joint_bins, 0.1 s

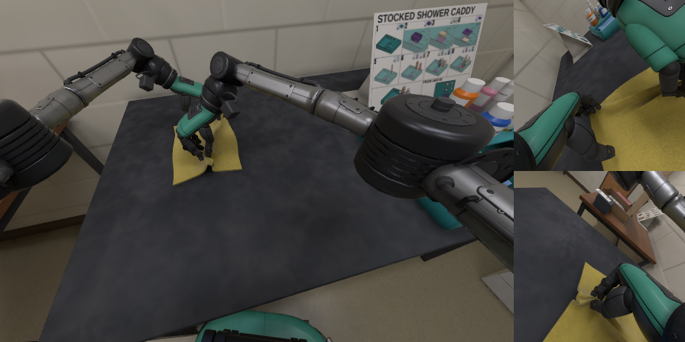R joints 98 -9 -86 47 116 -69 -61, 517 198 42, 0 1 -100, -34 94 1, 4, tips 15 31 126, 23 49 125, 4 51 127, -13 46 121, -27 49 109. L joints 94 33 -75 41 115 -75 -69, 684 238 40, 2 -5 -100, -33 94 -6, 75, tips 15 -2 124, 21 -92 125, 4 -92 126, -13 -92 122, -28 -94 107. Torso joints 172. Base. Head 6 37. Camera 179 9 390, 64 8 -76, 10 -100 -2

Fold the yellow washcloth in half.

128 128 128 128 128 128 128 0 128 128 128 128 128 128 128 128 128 128 128 128 128 128 128 127 127 129 127 129 129 127 255 128 130 127 128 127 127 128 126 128 128 126 129 127 127 128 128 128 128 128 128 128
